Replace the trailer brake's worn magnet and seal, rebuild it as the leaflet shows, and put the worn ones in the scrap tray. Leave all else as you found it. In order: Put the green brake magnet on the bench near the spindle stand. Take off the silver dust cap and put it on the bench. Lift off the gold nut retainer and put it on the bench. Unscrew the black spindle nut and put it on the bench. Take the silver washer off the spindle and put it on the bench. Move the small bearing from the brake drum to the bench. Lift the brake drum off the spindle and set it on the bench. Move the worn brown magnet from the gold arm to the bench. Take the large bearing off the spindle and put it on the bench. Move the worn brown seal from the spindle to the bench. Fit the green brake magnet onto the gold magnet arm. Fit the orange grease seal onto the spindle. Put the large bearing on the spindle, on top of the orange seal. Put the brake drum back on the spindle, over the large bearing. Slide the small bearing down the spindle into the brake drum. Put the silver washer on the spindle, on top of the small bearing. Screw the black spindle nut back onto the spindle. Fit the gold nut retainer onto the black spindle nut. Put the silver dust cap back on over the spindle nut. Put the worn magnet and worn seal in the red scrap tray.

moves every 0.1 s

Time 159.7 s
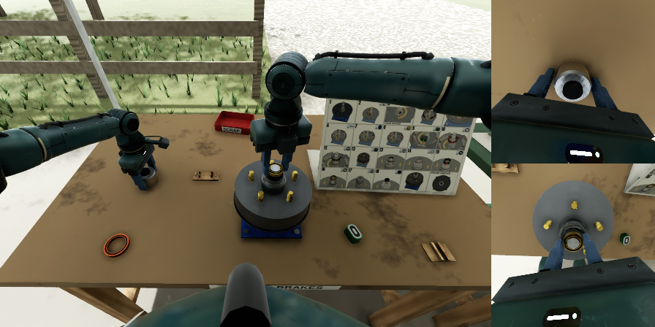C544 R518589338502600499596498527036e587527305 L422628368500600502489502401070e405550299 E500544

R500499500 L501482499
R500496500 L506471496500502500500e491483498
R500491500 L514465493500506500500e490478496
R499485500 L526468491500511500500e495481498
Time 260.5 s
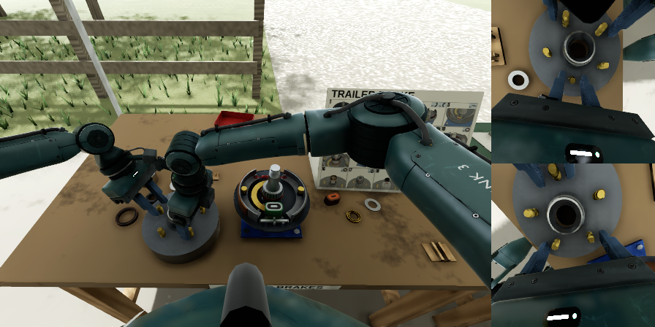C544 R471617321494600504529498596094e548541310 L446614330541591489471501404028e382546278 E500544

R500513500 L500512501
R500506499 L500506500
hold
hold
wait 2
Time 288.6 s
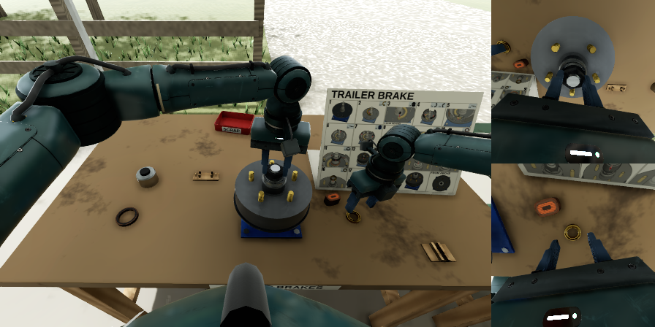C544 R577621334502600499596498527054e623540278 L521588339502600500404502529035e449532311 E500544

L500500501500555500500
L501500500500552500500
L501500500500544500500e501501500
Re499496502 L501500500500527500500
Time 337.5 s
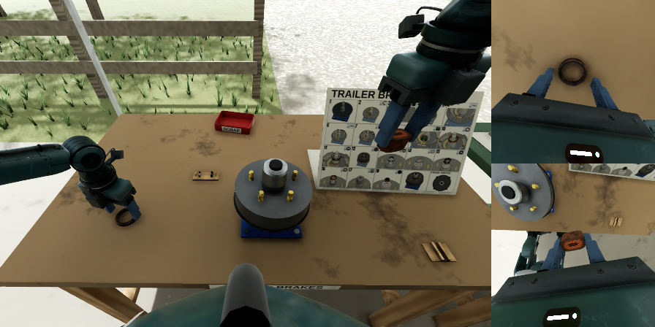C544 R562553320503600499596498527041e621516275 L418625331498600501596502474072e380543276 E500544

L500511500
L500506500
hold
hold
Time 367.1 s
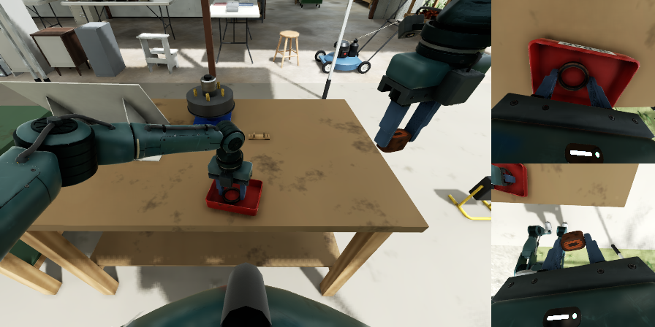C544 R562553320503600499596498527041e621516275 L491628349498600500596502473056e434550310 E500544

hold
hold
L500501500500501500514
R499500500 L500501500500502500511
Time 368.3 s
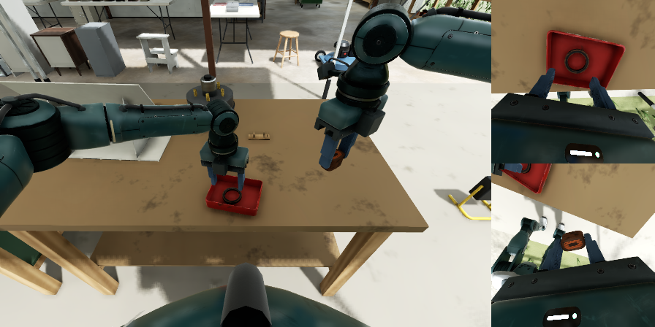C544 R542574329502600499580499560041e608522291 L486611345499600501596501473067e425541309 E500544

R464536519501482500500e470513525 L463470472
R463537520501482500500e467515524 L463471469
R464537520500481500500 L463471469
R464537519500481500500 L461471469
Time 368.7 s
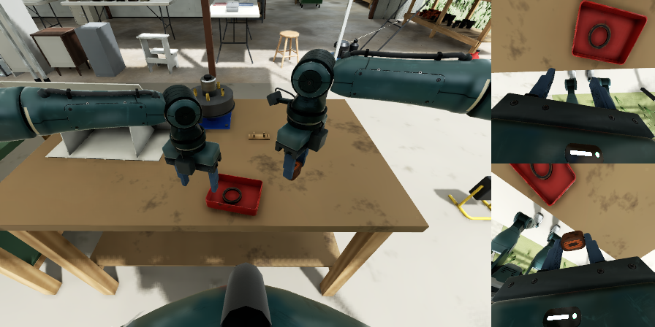C544 R527590337503600500561498580041e594528302 L471598333499600501596501473067e406532301 E500544

R465537517501481501500 L461471470
R466537516501481501500 L461471471
R469535516501483500500 L460472472499500501500
R472531516501485500500 L460473471e467489462
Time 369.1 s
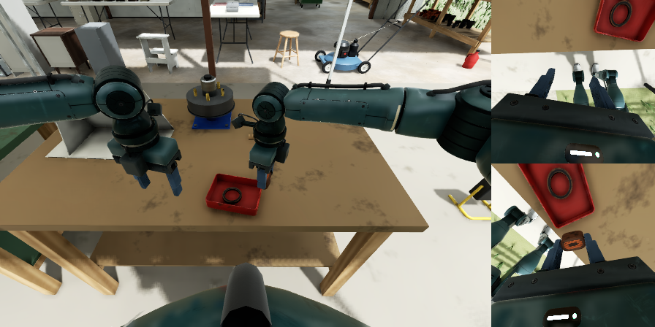C544 R512606343502600501537499593041e578538308 L454585320499600501596501473067e388527287 E500544

R479522512501489500500 L462474473
R487514506500493500500 L466475477
R493507503500496501500 L475481483
R496503502 L485489489
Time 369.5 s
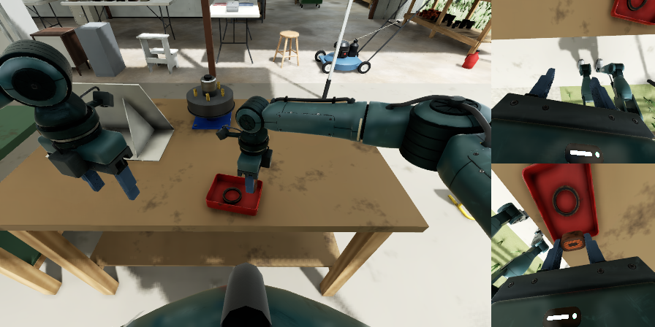C544 R506613347502600501525499597041e570543310 L440575311499600501596501473067e378525272 E500544

L493495495
hold
hold
hold
hold
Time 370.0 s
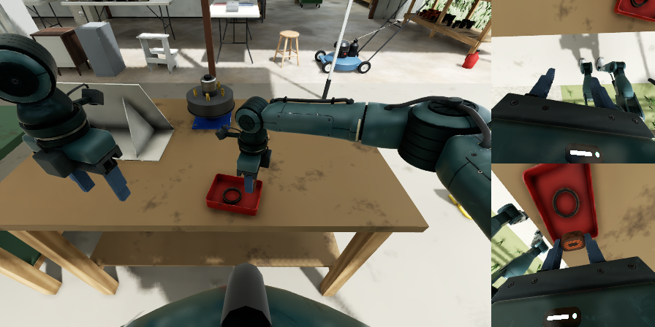C544 R505614347502600501525499597041e569543310 L438574309498600500596502473067e377525270 E500544

R499506501
R499513502
R500521502500499499500e493508500
R500525501e494509499
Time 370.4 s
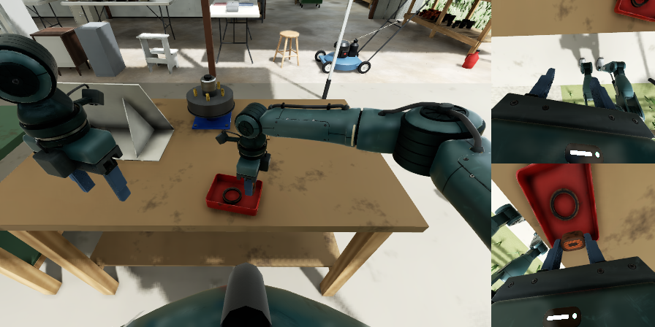C544 R505619348502600501524498597041e568545310 L438574309498600500596502473067e377525270 E500544

R500524500501500500500
R500519499
R500513500
R499508500
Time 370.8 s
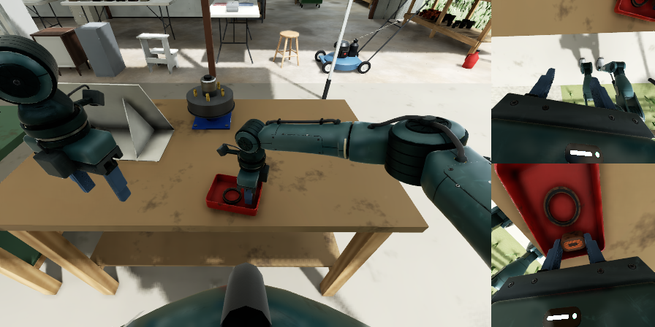C544 R505628348502600502524498597041e566550309 L438574309498600500596502473067e377525270 E500544

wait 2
R500502499 L500500500
hold
R500503499499500500515
R500503499499501500511
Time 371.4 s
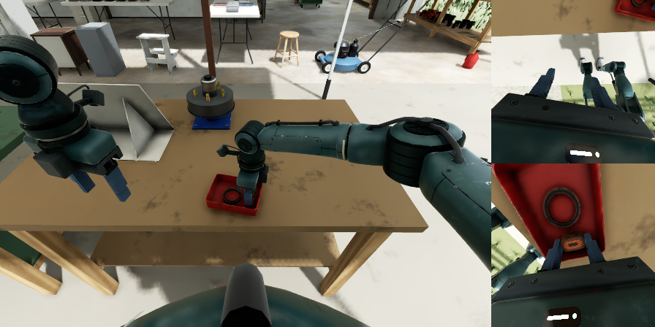C544 R505628348502600502524498597041e566550309 L438574309498600500596502473067e377526270 E500544

R499502499500502500500
hold
R500498500
R501493500500499500500
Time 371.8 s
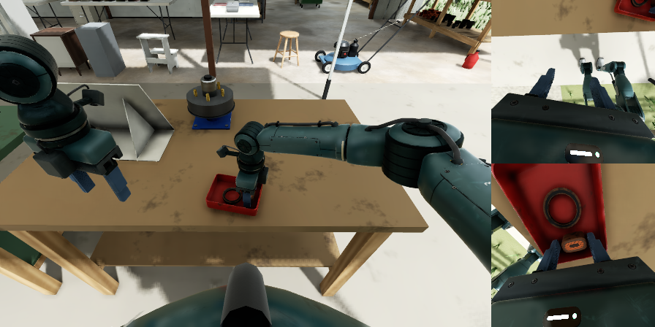C544 R505629347502600502526498597052e566550309 L438574309498600500596502473067e377525270 E500544

R501484500
R501471499500499500500
R504462497500500500500
R515462491500505500500e523476499
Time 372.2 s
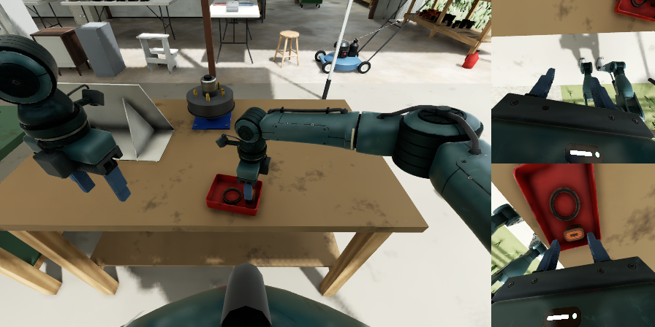C544 R506617347502600502525498597052e569545310 L438574309498600500596502473067e377525270 E500544

R527467484500510500500e533476496
R534473480499512500500
R537477476499513500500
R538477474499513500500
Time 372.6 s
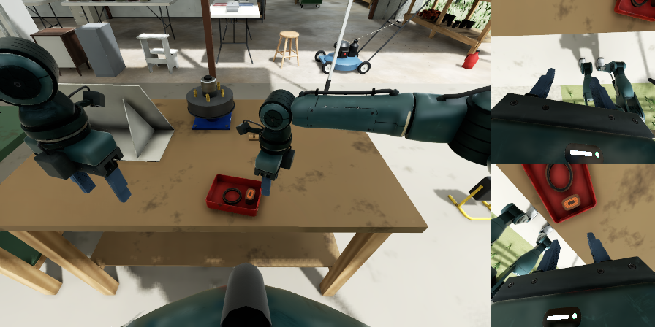C544 R519605339502600502541498591052e586536306 L438575309498600500596502473067e377526270 E500544

R538475473500513500500
R539475475500513500500
R541475477499514500500e539485474
R543476476499514499500e539486470
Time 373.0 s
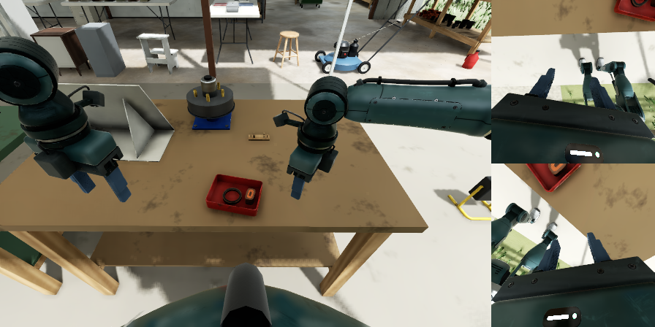C544 R535594328502600502558497582052e604530296 L438574309498600500596502473067e376526270 E500544

R543476474499513499500e537489467
R542476475499513500500
R540477477499513500500
R535479478499512500500
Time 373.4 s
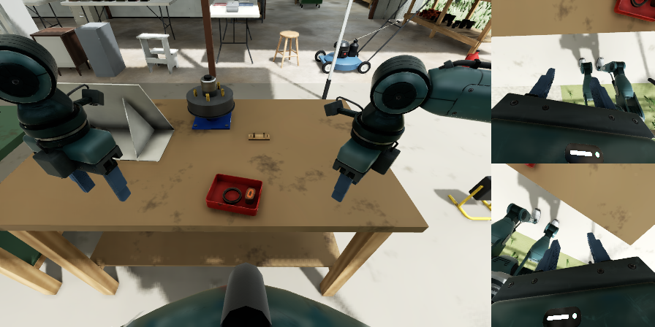C544 R553583318502600501572498569052e620527280 L438574309498600500596502473067e376525270 E500544

R529482480499511500500
R522486485499509500500
R514491491499505499500
R507496496500502499500
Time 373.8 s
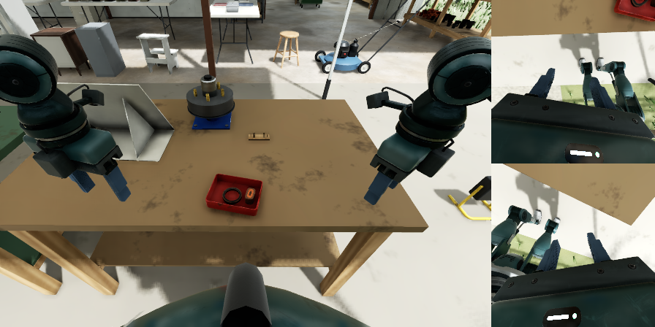C544 R563577311502600500581498559052e627526270 L438574309498600500596502473067e376525270 E500544

hold
hold
hold
hold
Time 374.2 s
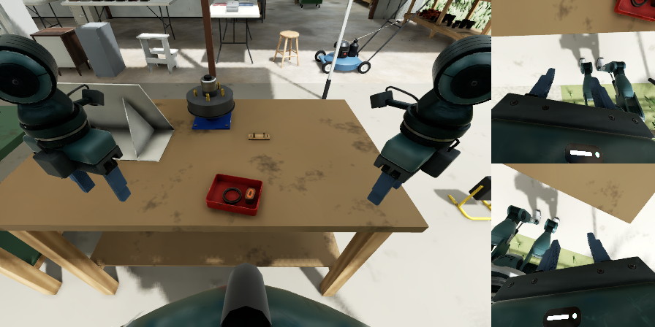C544 R564577311503600500581497559052e627526269 L438574309498600500596502473067e377525270 E500544

hold
hold
hold
hold
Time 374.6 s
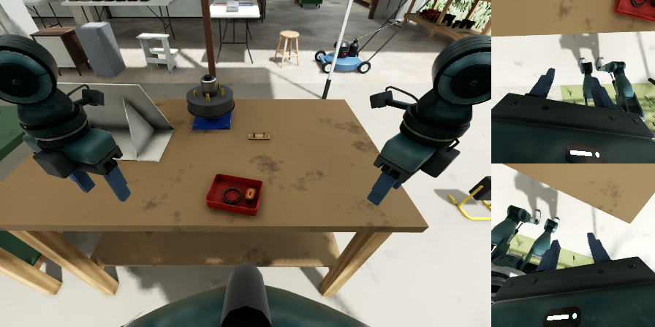C544 R564577311503600500581497559052e627526269 L438574309498600500596502473067e377525270 E500544

hold
hold
hold
hold
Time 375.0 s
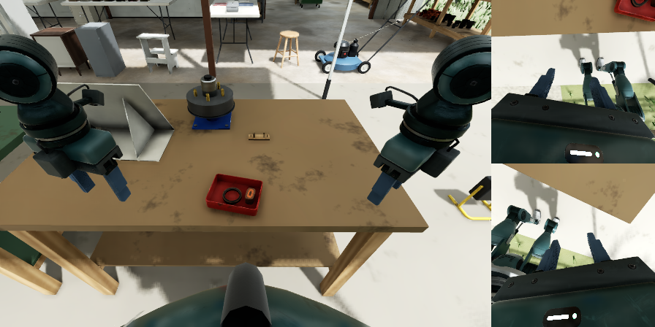C544 R564577311503600500581498559052e627526269 L438574309498600500596502473067e377525270 E500544

done
